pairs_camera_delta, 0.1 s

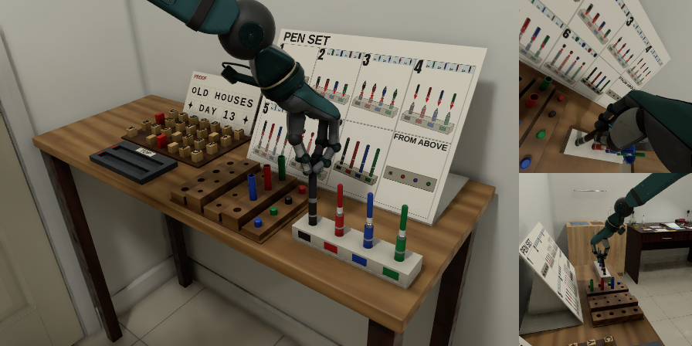R 86 -12 693, 4 95 30, 90 -17 41, 0, tips 15 36 124, 25 53 125, 6 48 123. Camera 1257, -7 -87 -48

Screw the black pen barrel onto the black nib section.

position x=+2 y=+2 z=+6 rotation rx=+0.1 ry=-0.1 rz=+0.1 thumb thumb_x=+2 thumb_y=+25 thumb_z=-10 index index_x=-4 index_y=-13 index_z=-6 middle middle_x=+0 middle_y=+1 middle_z=+1
